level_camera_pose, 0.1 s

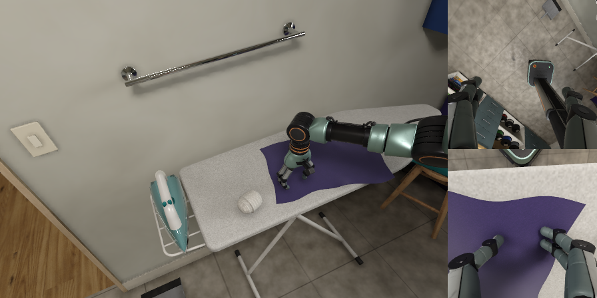R 165 739 606, -2 100 0, -93 -2 -37, 60, tips 0 -39 145, 12 37 146, -12 38 146. L -30 295 -170, 0 100 0, 39 0 92, 126, tips 0 75 145, 12 -74 147, -12 -74 147. Camera 1635, -8 68 73, 99 11 0
R541685402498600500407498463060t500500500i500500500m500500500 L492574208500600500539500592126t500500500i500500500m500500500

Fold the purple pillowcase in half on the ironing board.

R541685401499600499408498462060i500501500m500501500
